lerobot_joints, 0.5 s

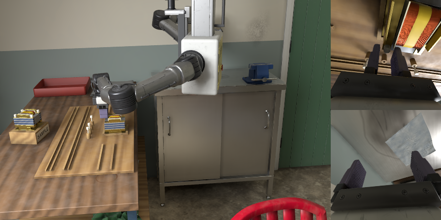R joints 115 29 70 119 67 86 29, 48 -623 283, 0 0 -100, 0 100 0, 94. L joints 73 58 -80 118 80 -89 75, 453 271 89, 1 -2 -100, -29 96 -2, 26. Torso joints 307. Base. Camera -195 1794 703, 20 -92 -35, -98 -21 -2
{"right_j1.pos": 115.1, "right_j2.pos": 28.9, "right_j3.pos": 69.6, "right_j4.pos": 119.3, "right_j5.pos": 67.3, "right_j6.pos": 85.8, "right_j7.pos": 28.7, "right_grip.pos": 100, "left_j1.pos": 73.2, "left_j2.pos": 58.0, "left_j3.pos": -79.8, "left_j4.pos": 117.5, "left_j5.pos": 80.3, "left_j6.pos": -89.3, "left_j7.pos": 75.4, "left_grip.pos": 27, "t1.pos": 306.9, "forward.pos": 0.0, "left.pos": 0.0, "turn_left.pos": 0.0}

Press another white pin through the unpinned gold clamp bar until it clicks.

{"right_j1.pos": 115.1, "right_j2.pos": 28.9, "right_j3.pos": 69.6, "right_j4.pos": 119.3, "right_j5.pos": 67.4, "right_j6.pos": 85.7, "right_j7.pos": 28.7, "right_grip.pos": 100, "left_j1.pos": 75.9, "left_j2.pos": 58.9, "left_j3.pos": -77.7, "left_j4.pos": 115.8, "left_j5.pos": 83.6, "left_j6.pos": -92.3, "left_j7.pos": 72.7, "left_grip.pos": 27, "t1.pos": 307.0, "forward.pos": 0.1, "left.pos": 0.0, "turn_left.pos": 0.0}
